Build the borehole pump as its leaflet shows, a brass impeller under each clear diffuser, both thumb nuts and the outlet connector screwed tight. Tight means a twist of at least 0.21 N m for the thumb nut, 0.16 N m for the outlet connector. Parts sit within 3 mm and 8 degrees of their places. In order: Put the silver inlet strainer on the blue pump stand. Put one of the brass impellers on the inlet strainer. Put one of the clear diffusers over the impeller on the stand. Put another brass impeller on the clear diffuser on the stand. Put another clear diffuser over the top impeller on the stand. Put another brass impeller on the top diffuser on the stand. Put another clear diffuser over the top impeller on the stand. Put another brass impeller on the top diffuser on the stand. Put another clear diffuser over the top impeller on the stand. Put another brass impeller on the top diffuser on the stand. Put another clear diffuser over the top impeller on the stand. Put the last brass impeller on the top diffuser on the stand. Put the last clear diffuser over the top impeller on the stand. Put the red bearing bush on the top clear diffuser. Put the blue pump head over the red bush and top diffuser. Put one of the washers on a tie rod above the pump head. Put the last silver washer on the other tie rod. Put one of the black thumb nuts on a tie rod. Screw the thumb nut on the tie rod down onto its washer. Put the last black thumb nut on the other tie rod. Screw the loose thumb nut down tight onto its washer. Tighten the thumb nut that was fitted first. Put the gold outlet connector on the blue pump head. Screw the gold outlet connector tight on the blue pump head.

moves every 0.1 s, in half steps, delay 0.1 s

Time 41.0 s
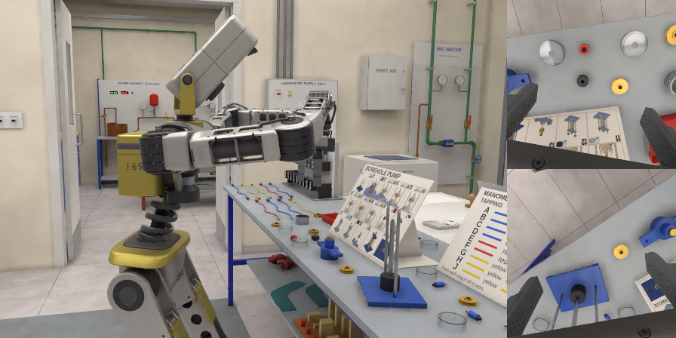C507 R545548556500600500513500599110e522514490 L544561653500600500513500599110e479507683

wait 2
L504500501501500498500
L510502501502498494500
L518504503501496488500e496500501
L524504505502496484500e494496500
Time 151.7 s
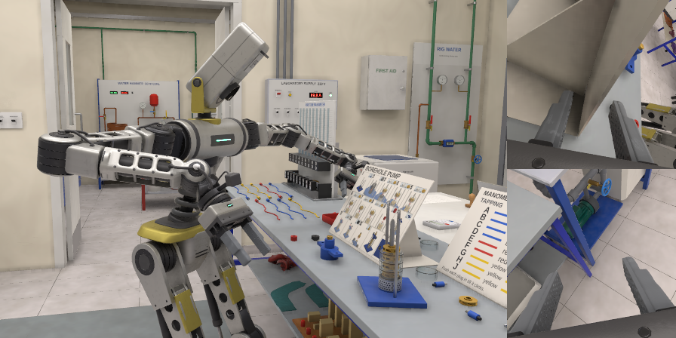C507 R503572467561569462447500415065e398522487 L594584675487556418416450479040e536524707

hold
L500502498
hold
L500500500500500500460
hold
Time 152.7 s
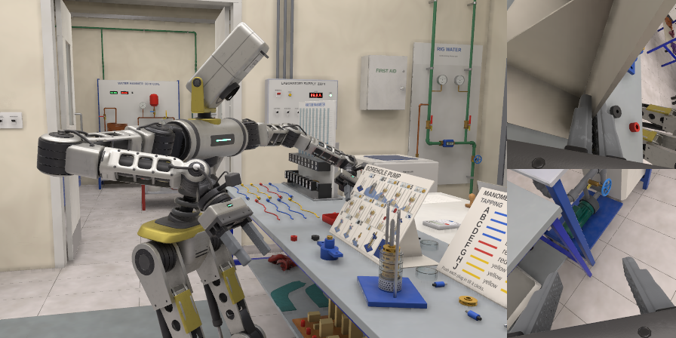C507 R503572467561569462447500415065e398522487 L593585674487556418416450480003e536524707

L483502497
L475502494500498500500
L470502493
L468502493
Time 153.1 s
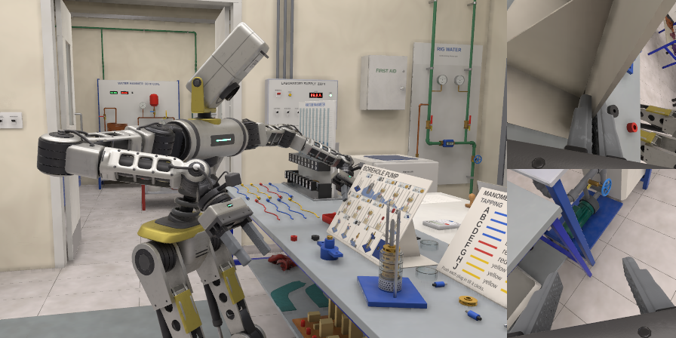C507 R503572467561569462447500415065e398522487 L589585673489556418416450478003e529525711

L468502493
L472502492
L477502494
L487502496500500500500
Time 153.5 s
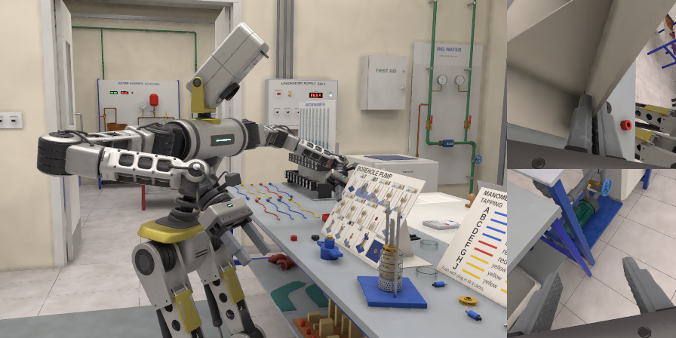C507 R503572467561569462447500415065e398522487 L583585671489556418416450478003e523526714

hold
L498502500
hold
L498502500500500500537
hold
L498500502
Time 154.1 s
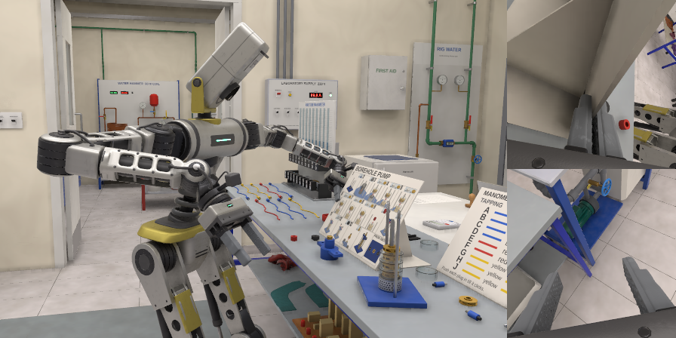C507 R503572467561569462447500415065e398522487 L583585671489556418416450478020e522526714

L499492508
L501486520
L506478534
L507472541
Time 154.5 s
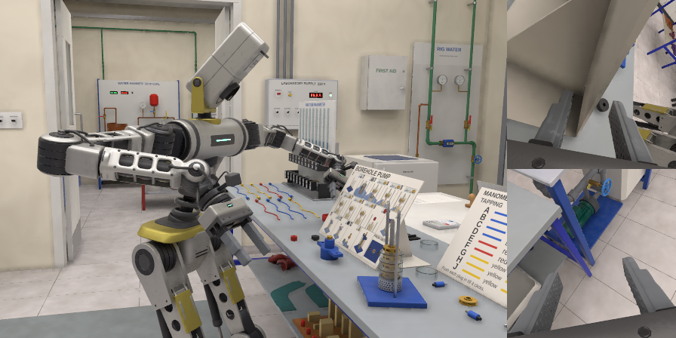C507 R503572467561569462447500415065e398522487 L583583674489556418416450478040e522526715

L506474536500502502500
L504482526
L502492512
L501498504
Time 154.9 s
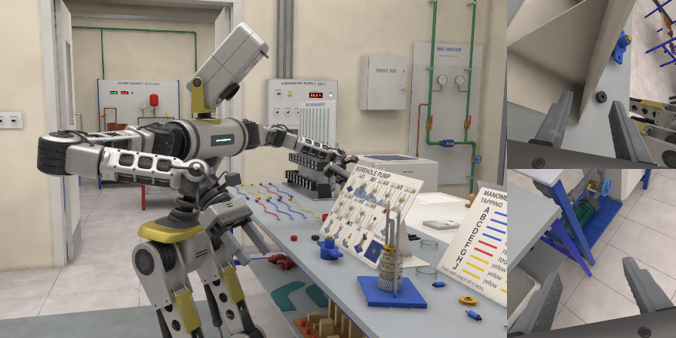C507 R503572467561569462447500415065e398522487 L584578681488556418416450478040e523526714

hold
hold
L503506506502498498540
L508514513506496497540
L516524526512492498540
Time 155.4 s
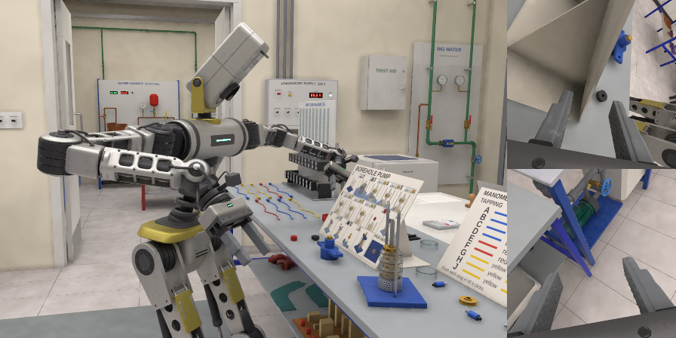C507 R503572467561569462447500415065e398522487 L584579682489557418416451477054e523526714

L528534534515488495512
L540538536517482493500
L550538532517476491500
L559536527514472488500
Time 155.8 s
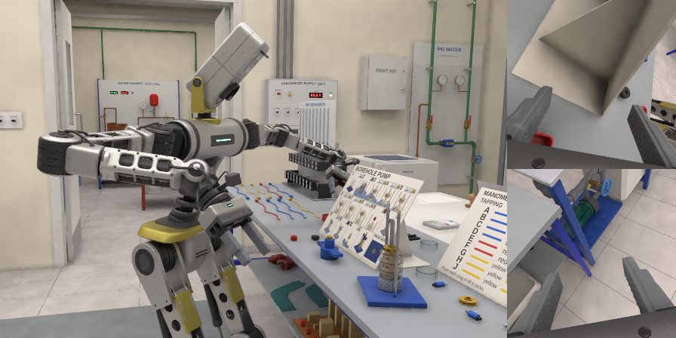C507 R503572467561569462447500415065e398522487 L592586689500566425418457463082e527525713

L564534522512472488500
L570528519510470486500
L573524514510468484500
L576520508512468484500
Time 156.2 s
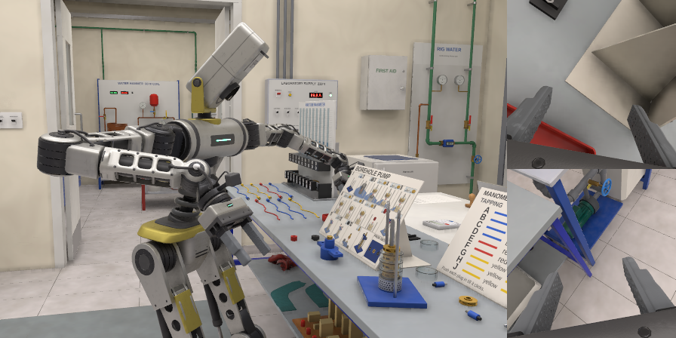C507 R503572467561569462447500415065e398522487 L606593694522571433425469442082e531525710

L580516503510468484500
L583514497509468482500
L586510494509468482500
L584512492511470482500e529506479
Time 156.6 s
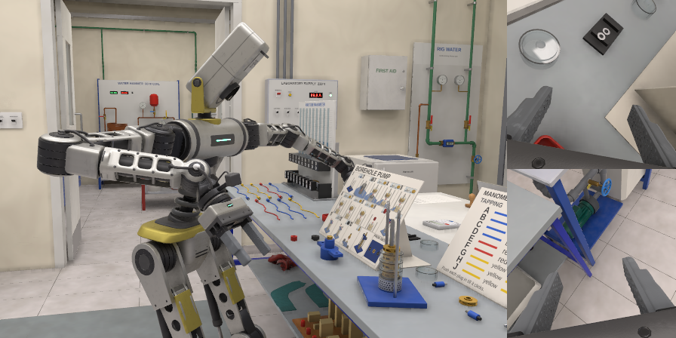C507 R503572467561569462447500415065e398522487 L623597694546571446438482424082e537524706

L580516495512470484500e530508475
L569524503512470488500e536512470
L554530509513474492500e533512468
L536528510509480494500e524512476
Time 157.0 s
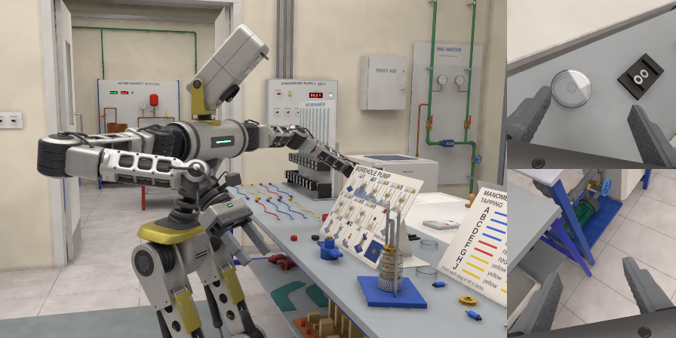C507 R503572467561569462447500415065e398523487 L640601694562570465455496411082e545527700

L521520507506488497500e514510484
L509508503504494497500
L502502500
hold
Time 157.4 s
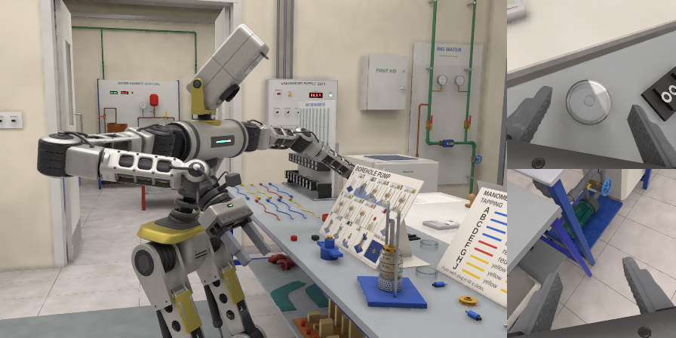C507 R503572467561569462447500415065e398523487 L643604695567569472462500408082e547528698

hold
L508504497
L517510493
L521522491
